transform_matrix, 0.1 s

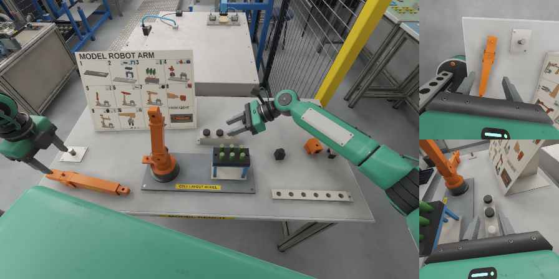R 600 91 89, -21 79 -58, 97 26 -1, 44. L 283 531 151, 1 -1 -100, 99 12 1, 64. Base. Head 17 52. Camera 125 24 624, 59 18 -79, 29 -96 0
right matrix: -0.144 0.967 -0.212 0.600 0.561 0.256 0.787 0.091 0.815 -0.006 -0.579 0.089; gripper: 0.044
left matrix: -0.119 0.993 0.010 0.283 0.993 0.119 -0.011 0.531 -0.012 0.009 -1.000 0.151; gripper: 0.064
base: 0.000 0.000 0.000
head: 0.296 0.906

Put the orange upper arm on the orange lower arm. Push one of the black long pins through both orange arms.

right matrix: -0.144 0.966 -0.213 0.599 0.560 0.257 0.788 0.095 0.816 -0.006 -0.578 0.085
left matrix: -0.106 0.994 0.007 0.275 0.994 0.106 -0.005 0.548 -0.005 0.006 -1.000 0.119
head: 0.294 0.906
